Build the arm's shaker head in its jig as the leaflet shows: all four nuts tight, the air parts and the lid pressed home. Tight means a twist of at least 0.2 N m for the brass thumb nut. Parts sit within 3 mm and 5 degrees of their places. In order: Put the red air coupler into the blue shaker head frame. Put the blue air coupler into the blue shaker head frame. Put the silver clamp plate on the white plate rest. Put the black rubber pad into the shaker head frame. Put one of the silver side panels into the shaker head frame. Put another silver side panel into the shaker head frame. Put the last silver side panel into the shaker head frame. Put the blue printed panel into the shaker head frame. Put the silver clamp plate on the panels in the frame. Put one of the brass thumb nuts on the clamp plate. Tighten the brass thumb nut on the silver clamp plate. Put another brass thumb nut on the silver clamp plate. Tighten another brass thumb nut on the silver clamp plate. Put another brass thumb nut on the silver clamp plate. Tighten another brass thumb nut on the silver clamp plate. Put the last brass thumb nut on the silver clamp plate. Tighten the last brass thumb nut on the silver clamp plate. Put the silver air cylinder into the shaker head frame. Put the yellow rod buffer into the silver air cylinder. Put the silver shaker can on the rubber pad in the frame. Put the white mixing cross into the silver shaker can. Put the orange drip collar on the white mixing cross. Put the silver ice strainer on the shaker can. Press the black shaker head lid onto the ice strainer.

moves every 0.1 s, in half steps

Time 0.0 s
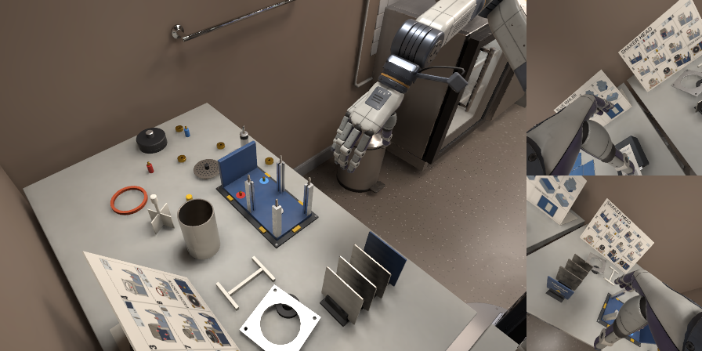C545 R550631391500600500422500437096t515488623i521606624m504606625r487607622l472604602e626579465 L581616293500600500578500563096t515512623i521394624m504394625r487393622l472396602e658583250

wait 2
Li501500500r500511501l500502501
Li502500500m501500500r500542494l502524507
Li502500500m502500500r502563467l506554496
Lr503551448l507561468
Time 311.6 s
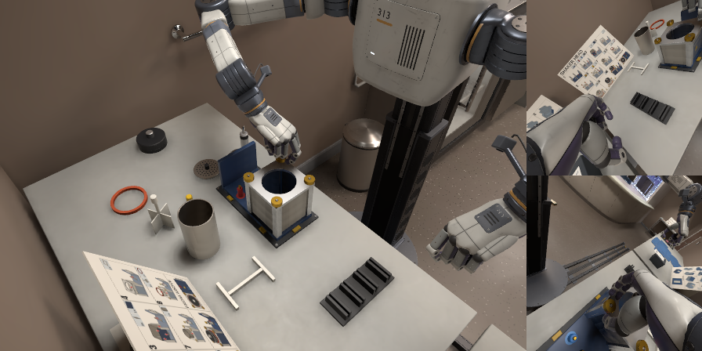C545 R506661424500600500586500449034t515522624i524571625m506571625r490540566l478539559e465606512 L579645337500600500597500524020t517477606i517428608m506456574r490460566l478461559e682592360

R500510500t500504500i500496500m500495500
Rt500504500i500496500m500495500
R500500502500524500500i500496500
R500500500500560500500t500504500i500496500m500495500
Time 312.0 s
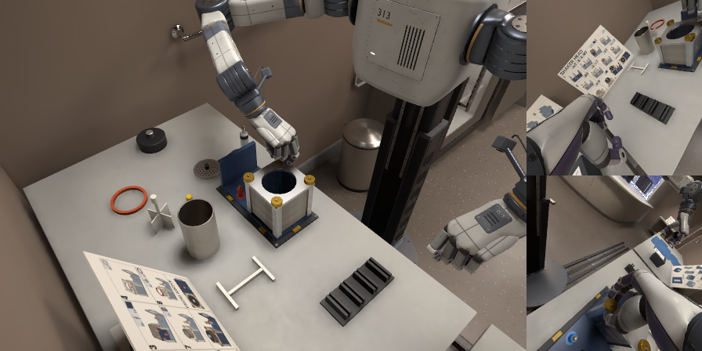C545 R506662424500600500583500445023t515527624i524566625m506565625r490540566l478539559e465607513 L579645337500600500597500524020t517477606i517428608m506456574r490460566l478461559e682592360

R500500500500586500500t500499500i500496500m500495500
R502500502498590500500i500501500
R502500502500588500500t501503499i499499499m500499499
R500500502500586500500t501509498i499497499m500497498r500500498l501500499
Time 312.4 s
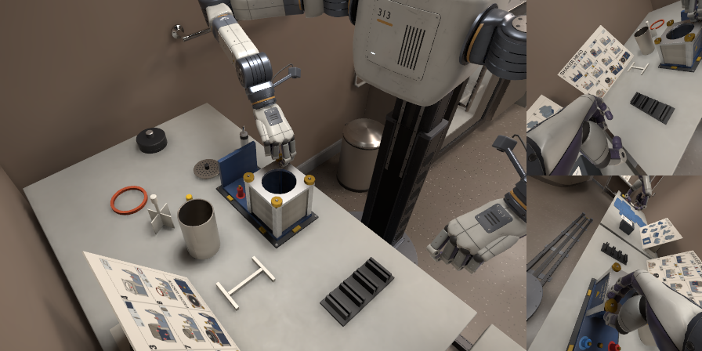C545 R506662424500600500538500407022t514527624i524564625m506564626r490540566l478539559e466606521 L579645337500600500597500524020t517477606i517428608m506456574r490460566l478461559e682592360

R500500500500590500500t501513497i499495499m500494497r500500497l501500497
R500500500500592502500
R500500498500602502500t503510498m500493497r500500497
R498500498498612500500t506509498r500500497l501501498
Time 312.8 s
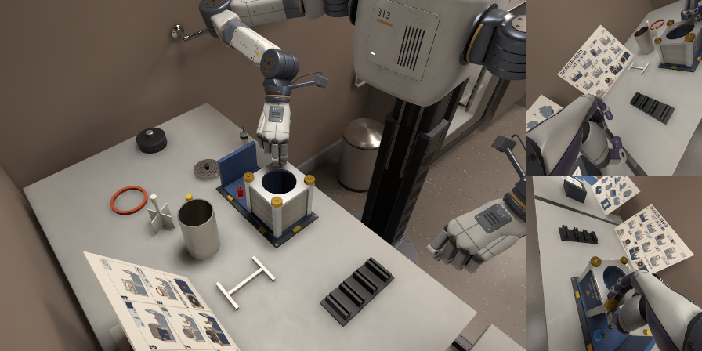C545 R506662424500600501475501403018t511530624i524564625m506563625r490540563l479539556e467612518 L579645337500600500597500524020t517477606i517428608m506456574r490460566l478461559e682592360

R500500498498620500500t507509498i499495499l501501498
R500498498500620502500r500500497l500501498e518560371
R504498497500588502500t508510498i499495498m500497499l500500498
R506498497500544502500i499494498r500501497l500500498
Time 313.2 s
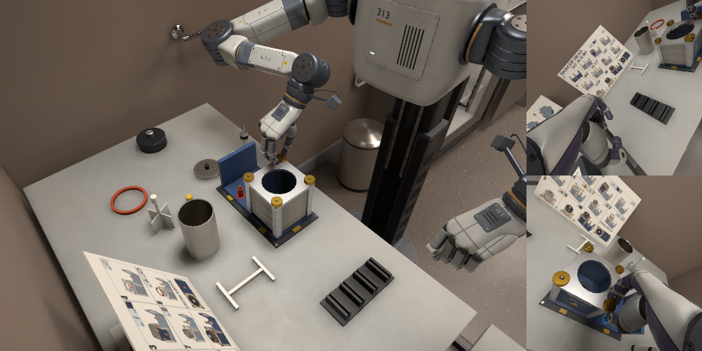C545 R506662424500600499418500443017t510530624i524563625m506561624r490540560l479540554e469623498 L578645337500600500597500524020t517477606i517428608m506456574r490460566l478461559e682592360

hold
Rt508511497l500501498
R501500496
Rt505507499i499496499m500498500r500501499
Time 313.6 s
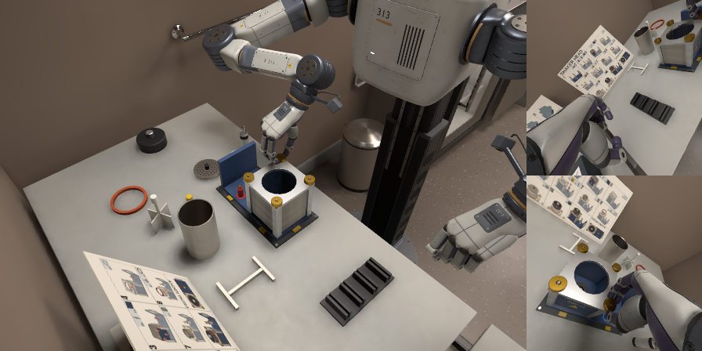C545 R506662424500600499412499452018t513530624i524564625m506562624r490541557l479541552e470624496 L578645338500600500597500524020t517477606i517428608m506456574r490460566l478461559e682592360

Rt501502500i500499500m500499500r500500501l500499501
Rt500499500i500502500m500502500r500500501
Rt500497500i500504500m500504500
Rt501494500i500507500m500508500l500500501
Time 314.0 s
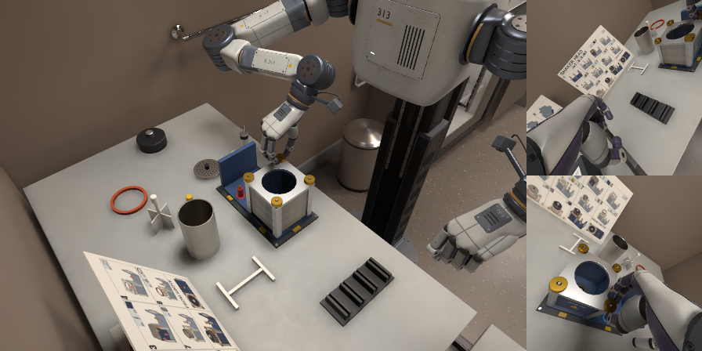C545 R506662424500600499413499452022t512527624i524566625m506564625r490541558l478540552e470624495 L579645337500600500597500524020t517477606i517428608m506456574r490460566l478461559e682592360

Rt502492500i500506500m500510500r500500503l501499502
R500500500502500500500t502495500i500504500m500506500r500500504l501499505
Rr500499503
Rt501500500r500500502l500500503
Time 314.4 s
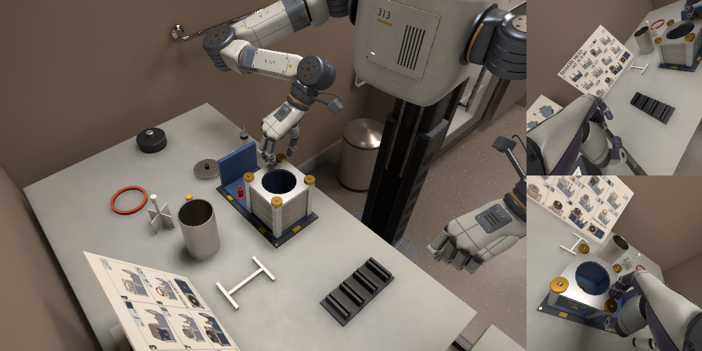C545 R506662424500600500413500452036t514521624i524571625m506572625r491541561l479539556e470624495 L579645337500600500597500524020t517477606i517428608m506456574r490460566l478461559e682592360

Rr499500502l500500502
Rl500500502
Rr500500502
Rr500500502
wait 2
Rt501505500i500495500m500496500r500500501
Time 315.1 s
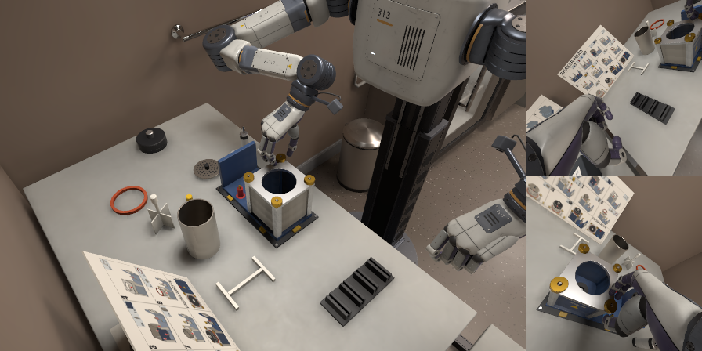C545 R506662424500600500413500451036t514521624i524572625m506572625r490541565l479539559e470624495 L579645337500600500597500524020t517477606i517428608m506456574r490460566l478461559e682592360

hold
Rt500505500i500495500m500496500
Rt500504500i500495500m500496500
Rt500504500i500495500m500496500
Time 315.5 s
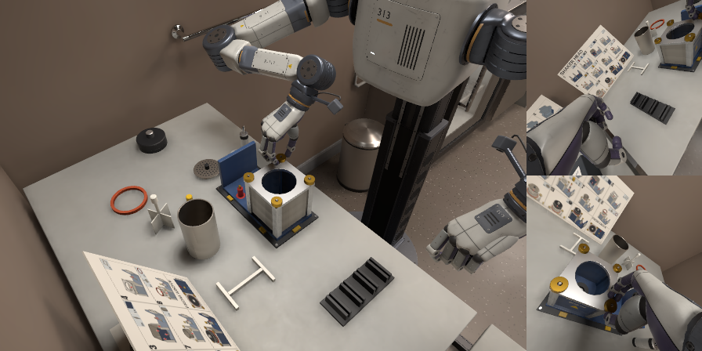C545 R506662424500600500413500451024t515527624i524565625m506567625r490541566l479539559e470624495 L579645337500600500597500524020t517477606i517428608m506456574r490460566l478461559e682592360

Rt500504500i500495500m500496500
Rt500499500m500496500
Ri499500500m500496501
Rt500504499i499497499m500499500
Rt501516496i499493498m500496498r500500498l500500499
Rt502523494i499489497m500493496r500500497l501500497
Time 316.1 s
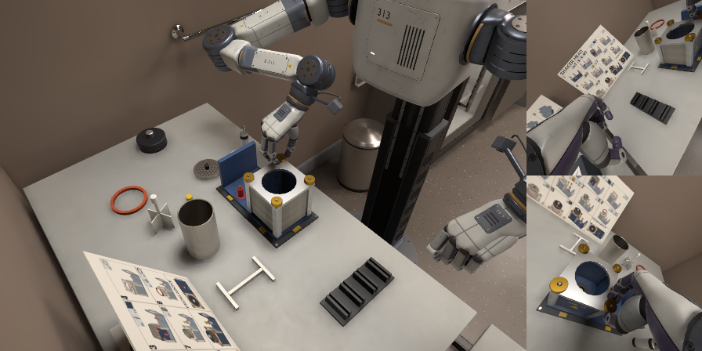C545 R506662424500600500413500451020t515528624i524562625m506563625r490541566l479539559e470624495 L579645337500600500597500524020t517477606i517428608m506456574r490460566l478461559e682592360

Rt502520494
Rt502520494m499492497r500500497l501501497
Ri497489496m499491496r500500497l501500497
Rl500500498
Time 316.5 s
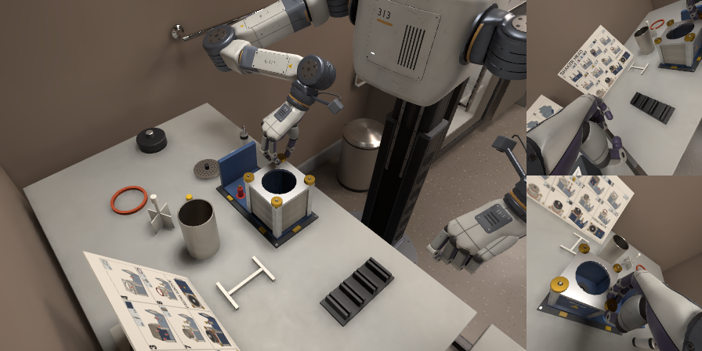C545 R506662424500600500413500451018t515529624i525562626m506563625r490541562l479540556e470624495 L579645337500600500597500524020t517477606i517428608m506456574r490460566l478461559e682592360

Rt502521493r500500497l500500498
Rt502523492i498488496m500491496l500500498
R500500502r500501497l500501498
R500500502500504500500m500490496l500501498e497494496
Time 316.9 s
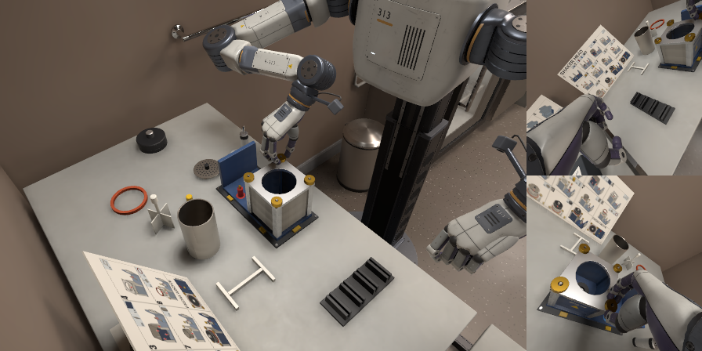C545 R506662424500600500412500452018t515530624i524562625m506563625r490541558l479540552e470624495 L579645337500600500597500524020t517477606i517428608m506456574r490460566l478461559e682592360

R500500502500516500500t502525491i498487495m500489495r500501498e499488480
R498500500500528500500t502526490i497486495m500488495r500501499l500501499e500484465
R500500500500534500500e499476458
R500500500500534500500m499488495r499501499l500501499e494454454
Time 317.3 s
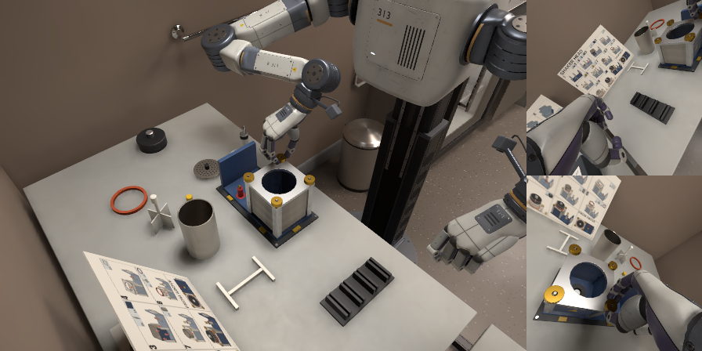C545 R506662424500600500406500466017t514530624i524561625m507563625r490542557l478541551e470621489 L579645337500600500597500524020t517477606i517428608m506456574r490460566l478461559e682592360

R500500500500534500500r499501499e493436450
R498500502502534500500t505521493i498489496m499489495e496434452
R498500502502536500500t507520494m499490496e498440456
R498500502502532500500t508522492i498489496m499489495e502454463
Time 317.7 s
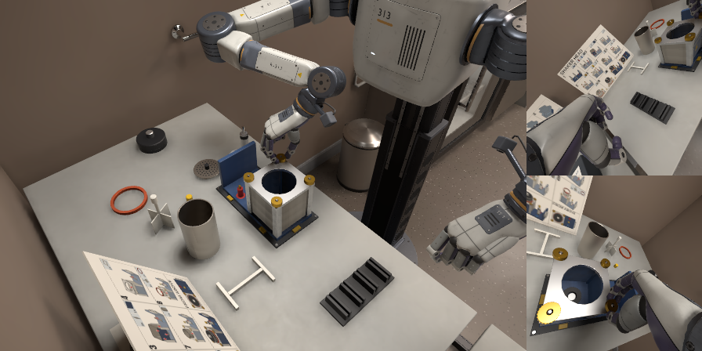C545 R506662424500600500401499489017t511530624i524561625m506563625r490543556l478542551e469609480 L579646337500600500597500524020t517477606i517428608m506456574r490460566l478461559e682592360

R498500502500520500500t509525491i497488496m499487495r500501500
Rt510526490m500487494
R499500504
Ri497487495
hold
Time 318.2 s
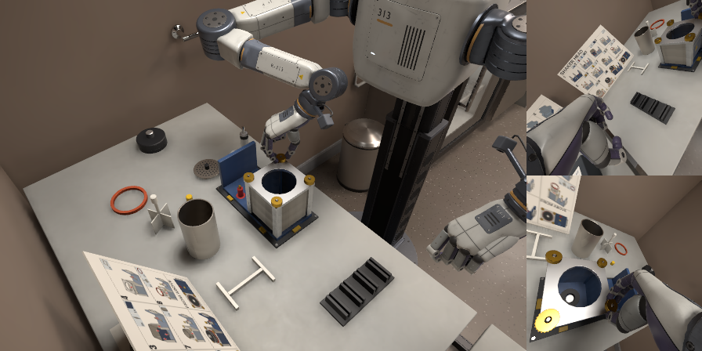C545 R506662424499600500400499498016t511530624i524561625m506563625r490543556l478542551e469606477 L579645337500600500597500524020t517477606i517428608m506456574r490460566l478461559e682592360

R498500502500510500500e501488492
R498500502500522500500t511526490e503476481
R500500502502522500500
Re502490489
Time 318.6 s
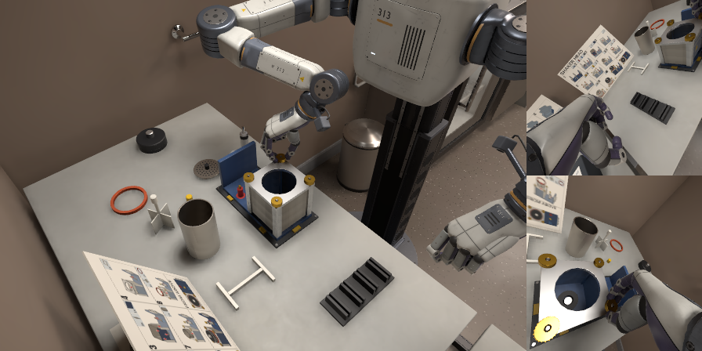C545 R506662424499600500400499508016t511530624i524561625m506563625r490543556l478542551e470603474 L579645337500600500597500524020t517477606i517428608m506456574r490460566l478461559e682592360

R498500502500504498500
hold
Rt512526490
R500500502t508518495i498491497m499492497
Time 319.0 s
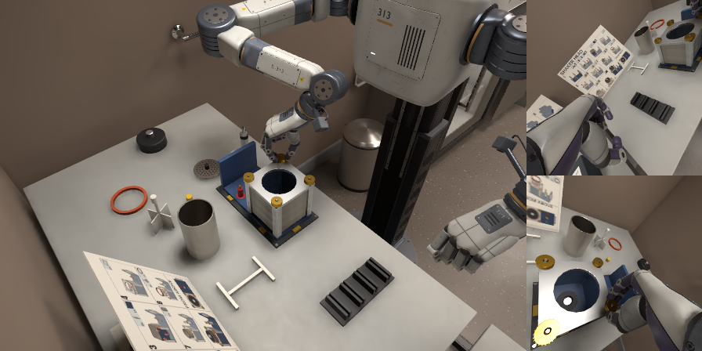C545 R506662424500600499400500510016t512530624i524560625m506563625r490543556l478542551e470602474 L579645337500600500597500524020t517477606i517428608m506456574r490460566l478461559e682592360

Rt502504499i499498499m500498499e500492498
Rt500498500i500502500m500501500
Rt500497500i500504500m500503500
Rt501494500i500508500m500507500r500499501l500500501
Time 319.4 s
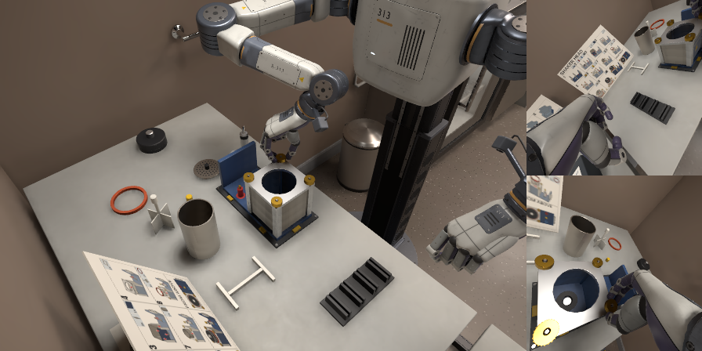C545 R506662424500600500401500510020t511528624i524562625m506564625r490543556l478542551e470601474 L579645337500600500597500524020t517477606i517428608m506456574r490460566l478461559e682592360

Rt502492500i500511500m500510500r500498503l500499503
Rt503494500i499509500m500506500r500497504l501497504
Rt503498500i499504500r500499506l500499504
Ri499500500l500499502e500492498
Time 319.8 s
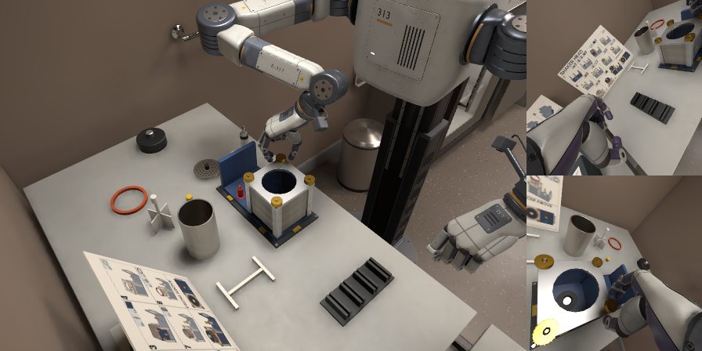C545 R506662424500600500401500510037t514521624i524573625m506573625r490541560l478540554e470601474 L579645337500600500597500524020t517477606i517428608m506456574r490460566l478461559e682592360

Ri500499500r500500502l500500502e503484493
Rr500500502
Rr500500502l501500502
Rr500500502
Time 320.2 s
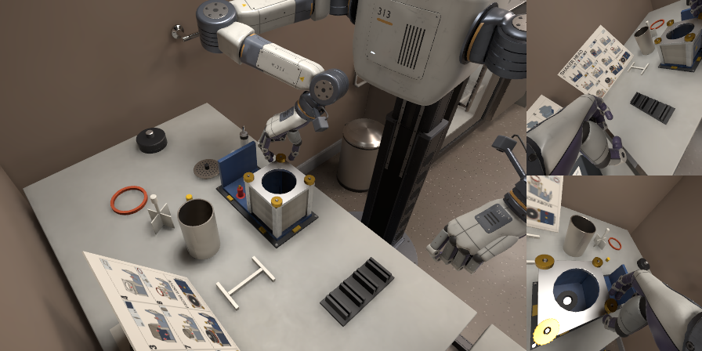C545 R506662424500600500401500510036t515521624i524573625m506573625r490541564l478539557e470599473 L579645337500600500597500524020t517477606i517428608m506456574r490460566l478461559e682592360

Rr500500502l501500502
hold
Rl500500502
R500498500e501486496
R500494500e499474496
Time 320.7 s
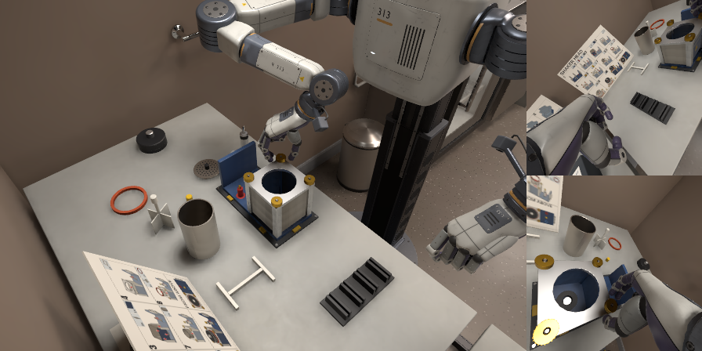C545 R506662424500600500401500510036t515521624i524573625m506573625r490541566l478539559e470598473 L579645337500600500597500524020t517477606i517428608m506456574r490460566l478461559e682592360

R500494500500472500500e492468514
R500496500500434500500
R500498502500408500500e477462567
R498498502500402500500
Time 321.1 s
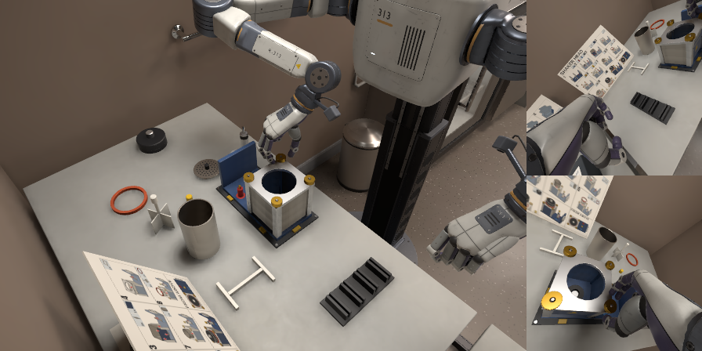C545 R506661424500600500406500466036t515521624i524573625m506573625r490541566l478539560e468591479 L579645337500600500597500524020t517477606i517428608m506456574r490460566l478461559e682592360

R498500502500400500500e477462599
R500500502500400500500
R500500500498426500500
R500504500498464500500
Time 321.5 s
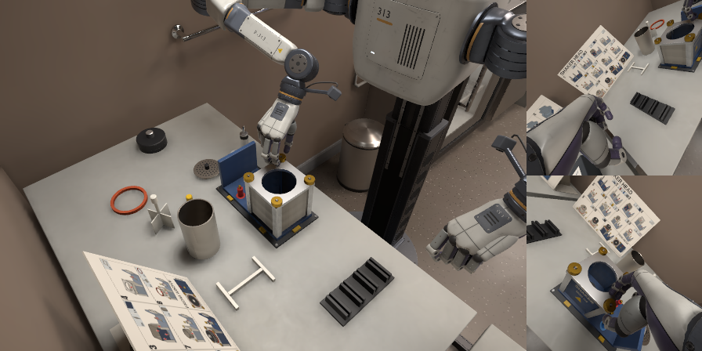C545 R506661424499600500440500420036t515521624i524573625m506573625r490541566l478539560e464586498 L579645337500600500597500524020t517477606i517428608m506456574r490460566l478461559e682592360

R500506498
hold
hold
hold
